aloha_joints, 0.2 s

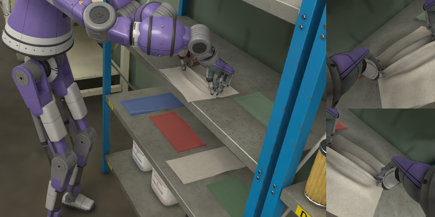R joints 74 14 -49 41 68 -58 -34, 644 -99 965, 1 0 -100, 70 72 0, 0, tips 16 38 124, 25 48 125, 7 47 125, -10 43 56. L joints 51 -1 -44 84 -12 -110 79, 508 34 965, 0 0 -100, -70 -72 0, 0, tips 14 -40 124, 24 -49 125, 5 -50 125, -10 -41 58. Torso joints 525. Camera 773 -1228 1549, -22 83 -51, 95 31 9
[0.883, -0.016, -0.767, 1.464, -0.206, -1.928, 1.381, 0.00, 0.014, -0.040, 0.124, 0.024, -0.049, 0.125, 0.005, -0.050, 0.125, -0.010, -0.041, 0.058, 1.293, 0.252, -0.857, 0.723, 1.191, -1.013, -0.600, 0.00, 0.016, 0.038, 0.124, 0.025, 0.048, 0.125, 0.007, 0.047, 0.125, -0.010, 0.043, 0.056, 0.525]

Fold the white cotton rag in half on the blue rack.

[0.896, -0.020, -0.774, 1.467, -0.221, -1.948, 1.380, 0.00, 0.020, -0.075, 0.106, 0.018, -0.031, 0.116, 0.005, -0.035, 0.115, -0.010, -0.042, 0.056, 1.282, 0.275, -0.851, 0.779, 1.187, -1.014, -0.577, 0.00, 0.019, 0.073, 0.106, 0.019, 0.033, 0.117, 0.004, 0.031, 0.115, -0.010, 0.043, 0.056, 0.525]
